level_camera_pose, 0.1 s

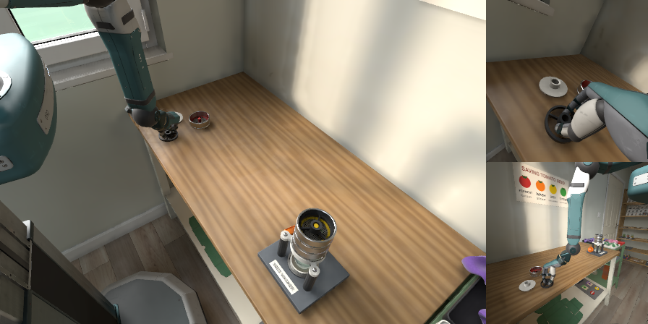R -278 698 817, -26 95 19, 60 0 80, 8, tips 15 31 124, 15 64 125, 7 45 62. Camera 718, 0 72 69, 100 0 0
R430675454474595519560500580008t500500500i500500500m500500500

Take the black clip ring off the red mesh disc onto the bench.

R431675454474595519560500580000t501507498i501493498
